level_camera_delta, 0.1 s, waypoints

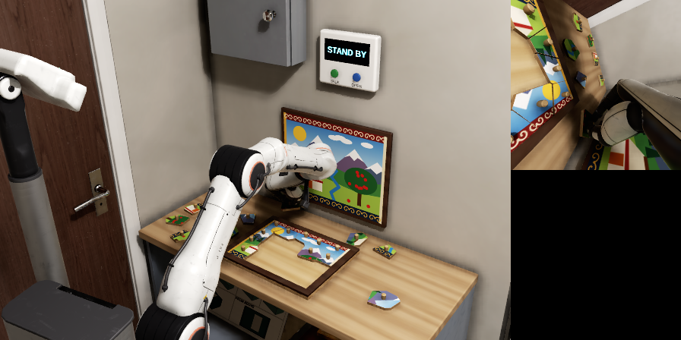R 69 887 1558, 21 82 53, -91 -4 42, 0, tips 21 50 177, 23 79 179, 9 62 95, -14 59 85, -31 57 77. Base. Camera 952, -2 45 90, 100 5 0

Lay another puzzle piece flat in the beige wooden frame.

R507469450492536507501t502507499i501494498m500500499r500500501l500500500 B500500500
